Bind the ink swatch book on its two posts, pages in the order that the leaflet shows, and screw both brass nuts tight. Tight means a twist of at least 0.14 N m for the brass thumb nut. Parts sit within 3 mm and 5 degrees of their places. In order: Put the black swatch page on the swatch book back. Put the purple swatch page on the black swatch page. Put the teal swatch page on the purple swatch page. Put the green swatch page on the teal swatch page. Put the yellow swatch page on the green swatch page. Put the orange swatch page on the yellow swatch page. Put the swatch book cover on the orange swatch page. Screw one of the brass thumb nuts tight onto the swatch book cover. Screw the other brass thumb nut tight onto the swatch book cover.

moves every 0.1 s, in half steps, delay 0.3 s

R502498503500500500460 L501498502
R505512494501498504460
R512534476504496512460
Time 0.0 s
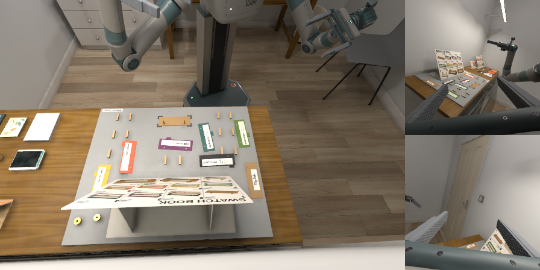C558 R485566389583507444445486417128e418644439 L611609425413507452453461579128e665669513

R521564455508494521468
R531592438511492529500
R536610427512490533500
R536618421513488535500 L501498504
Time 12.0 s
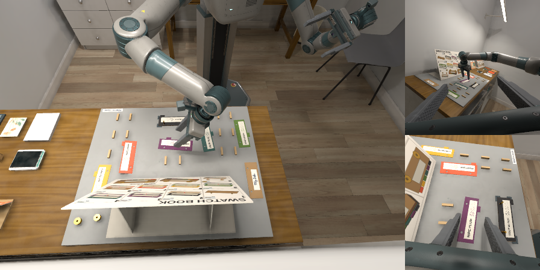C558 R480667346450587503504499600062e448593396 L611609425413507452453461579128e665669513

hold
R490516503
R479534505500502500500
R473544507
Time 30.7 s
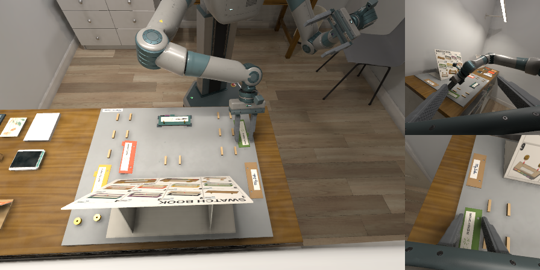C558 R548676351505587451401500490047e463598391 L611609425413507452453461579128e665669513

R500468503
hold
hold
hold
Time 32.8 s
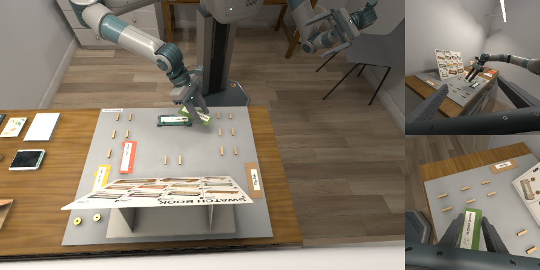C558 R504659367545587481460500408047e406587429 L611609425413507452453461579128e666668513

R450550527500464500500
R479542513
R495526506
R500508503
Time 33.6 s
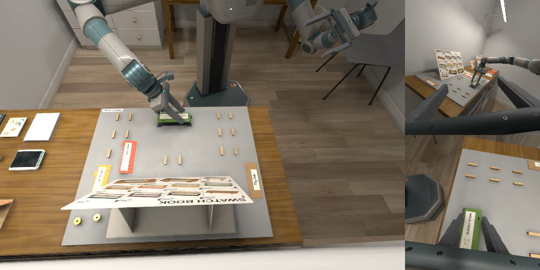C558 R484669375549587503505500400047e400590438 L611609425413507452453461579128e666668513

hold
R504496505
R505496504
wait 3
R500502503
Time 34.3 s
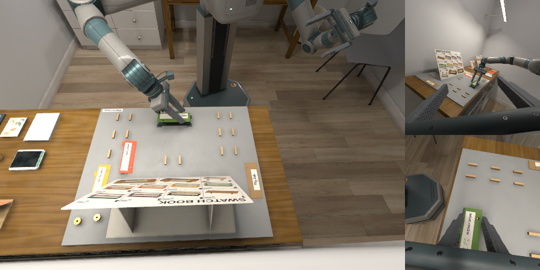C558 R484669375549587503505500400047e400590438 L611609425413507452453461579128e666668513

R498504504
R499508506
R498510504
R500512503
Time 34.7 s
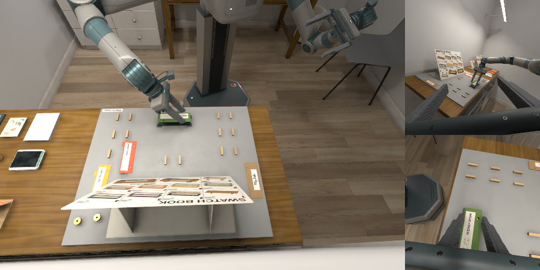C558 R484669375549587503505500400047e400590438 L611609425413507452453461579128e666668513

R500516503
R502518503
R502518503
R502512503
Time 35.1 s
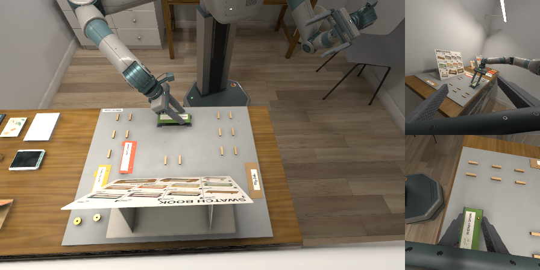C558 R484671375549587503505500400047e400590438 L611609425413507452453461579128e666668513

hold
R500500503
hold
hold
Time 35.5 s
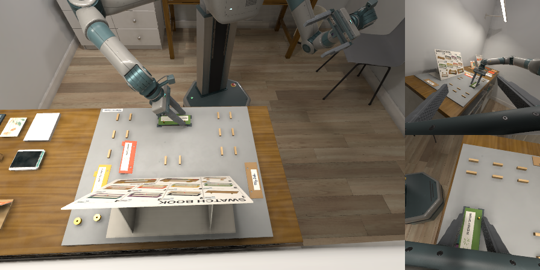C558 R484674375549587503505500400047e400590437 L611609425413507452453461579128e666668513

hold
R501498502501500502514
hold
hold
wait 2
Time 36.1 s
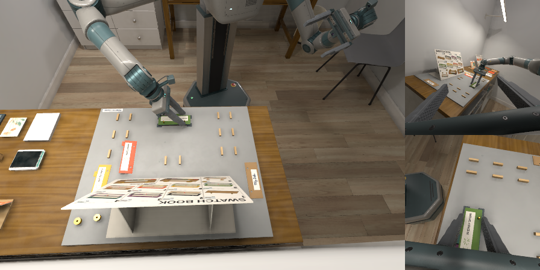C558 R484674375549587503506500400047e400590437 L611609425413507452453461579128e666668513

hold
R500494503
R498472501
R495448496498504501500
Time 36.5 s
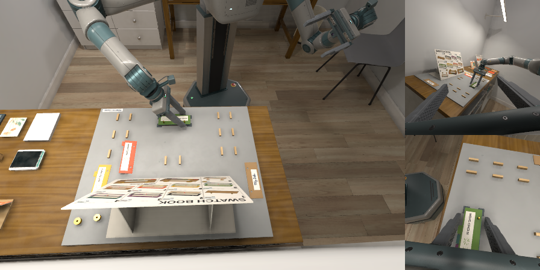C558 R484674375549587503506501400061e400590437 L611609425413507452453461579128e666668513

R471436477500520507500
R441438454504538512500
R414450430503556515500
R396462415505566516500
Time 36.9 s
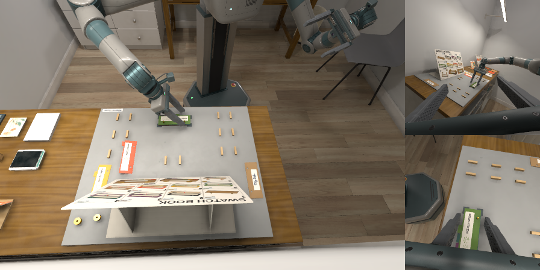C558 R484670375548587502504500400061e400590438 L610609425413507452453461579128e666668513

R389474410502570516500
R390478407499572513500
R390486407498574511500
R390490404496574508500
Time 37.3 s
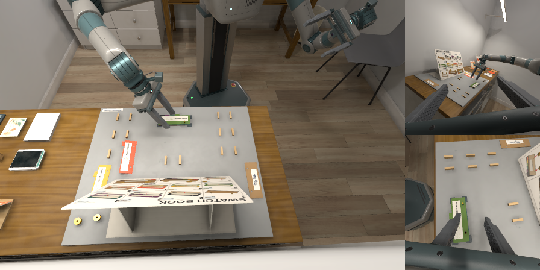C558 R470662363540591491474502403061e398589441 L610609425413507452453461579128e666668513

R391496402492574506500
R391498402490574503500
R393500402488572501500
R392502403486572498500
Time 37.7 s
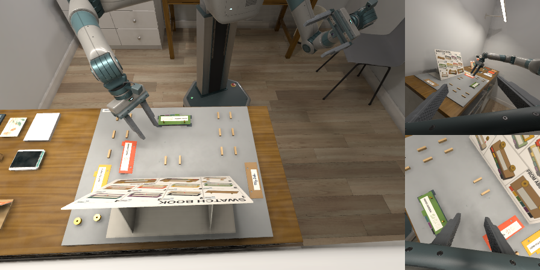C558 R452660348528593477437500422061e398588441 L611609425413507452453461579128e666668513

R393504402482570496500e515496474 Le499502498
R392508403481568494500
R395514401480566493500
R401522402478562491500
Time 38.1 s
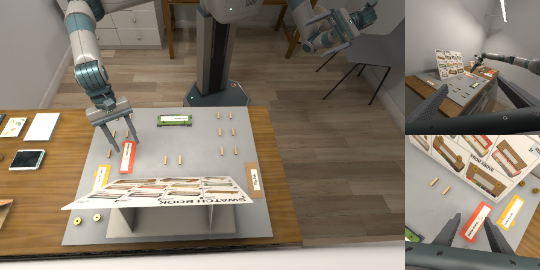C558 R434661331516591462412496453061e399589439 L611609425413507452453461579128e666668513

R422530418482548493500
R445530436486534495500
R470522460
hold
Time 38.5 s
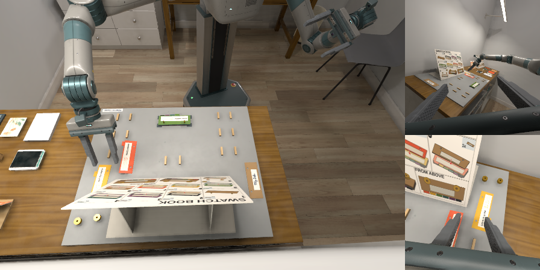C558 R418664315505586450401499488061e403588433 L611609425413507452453461579128e666668513

hold
hold
hold
hold
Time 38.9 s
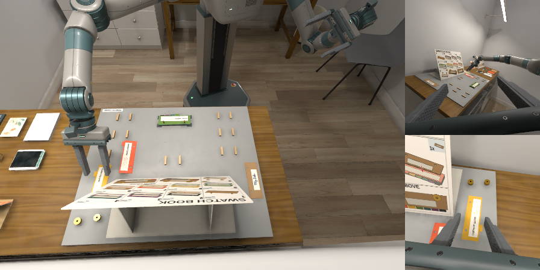C558 R412668309501584446400500499061e407590428 L611609425413507452453461579128e666668513

R501512494
R501526487
R500534483
R501536482
R500530483
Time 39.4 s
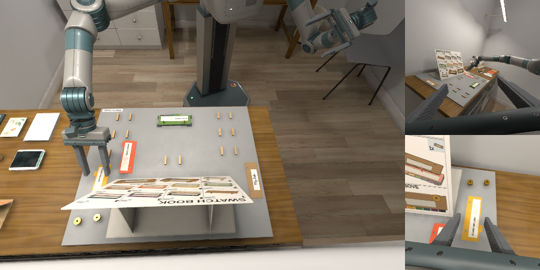C558 R412668308500584446400500499061e407590428 L611609425413507452453461579128e666668513

R499526486
hold
R500508497
hold
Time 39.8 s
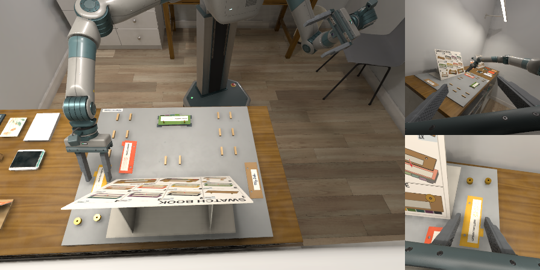C558 R412674305500584446400500499061e411592423 L611609425413507452453461579128e666668513

hold
hold
R500502500498500501482
hold
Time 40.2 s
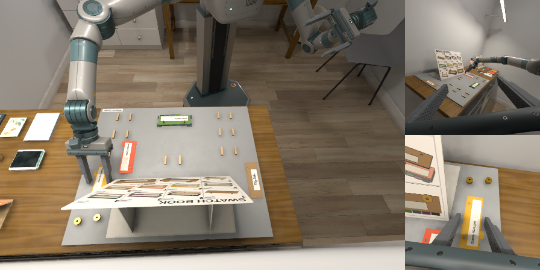C558 R412676304501584446400500499061e412593422 L611609425413507452453461579128e665668513

hold
hold
R501496502
R501484502500500500494
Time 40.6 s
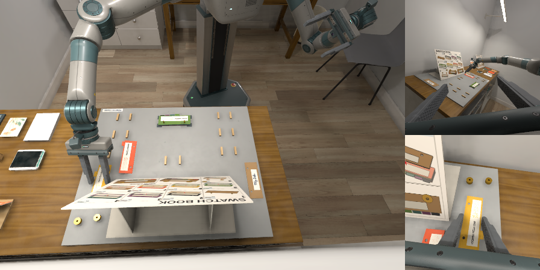C558 R412676304501584445400500499047e412593422 L611609425413507452453461579128e665668513

R500472503
R502460503
R501462504
hold
hold
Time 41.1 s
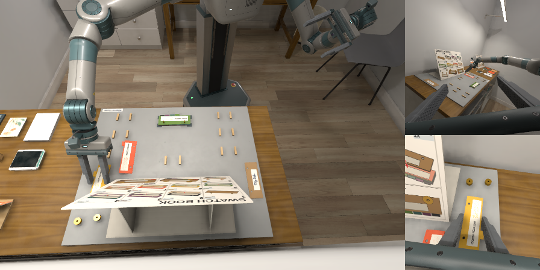C558 R412674303501584445400500499047e412593422 L610609425413507452453461579128e665668513

hold
hold
hold
hold
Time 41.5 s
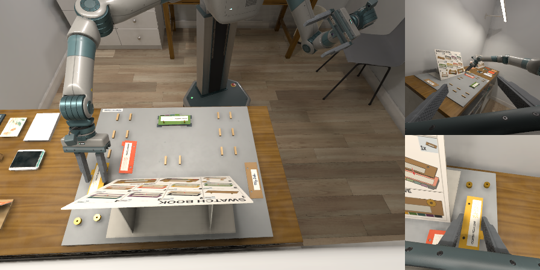C558 R412671304501584445400500499047e411592423 L611609425413507452453461579128e666668513

hold
R504478519500508500500
R511462539500516500500
R521452569500530500500
R533454590500542500500
R544460607500552500500
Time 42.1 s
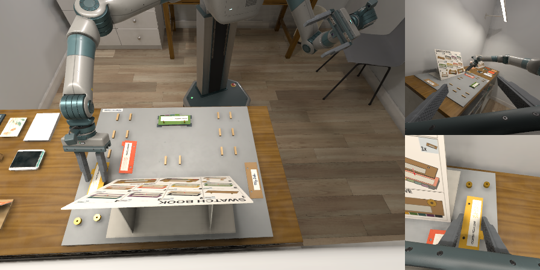C558 R412670305500584445400500501047e410591424 L611609425413507452453461579128e666668513

R555466616500560500500
R564472621500564500500
R574474622500566500500
R580478620500568500500
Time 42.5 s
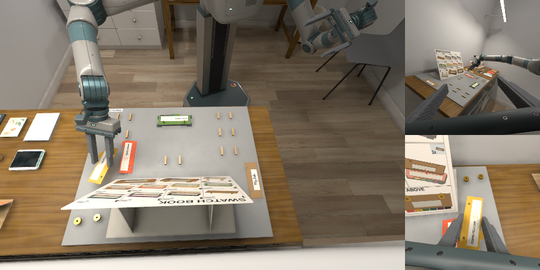C558 R418662321485584448404500528047e401589436 L611609425413507452453461579128e665668513

R589482618502570499500
R594486615503570500500e541488440 Le498500497
R596492611503570500500
R603496606503570500500
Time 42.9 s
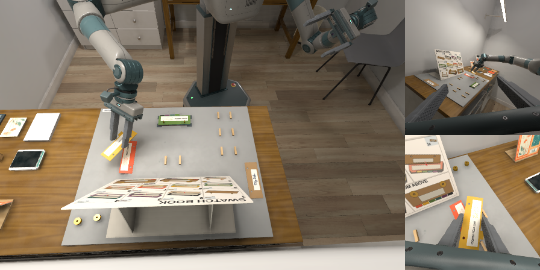C558 R429659338469584455418501557047e400589437 L611609425413507452453461579128e665668513

R607502602503570500500
R615508596504568502500
R621512590504566502500e603500397
R622520582503562500500e608504401
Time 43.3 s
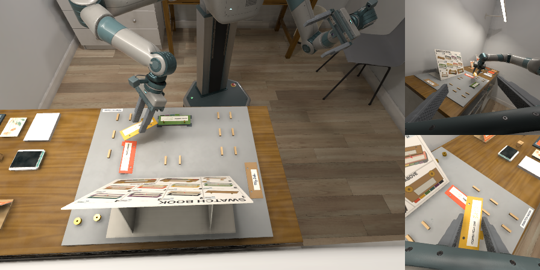C558 R445658355455584470446502584047e407587428 L611609425413507452453461579128e665668513

R618530570503558500500
R591544553503544500500
R558550532503526500500
R526542515
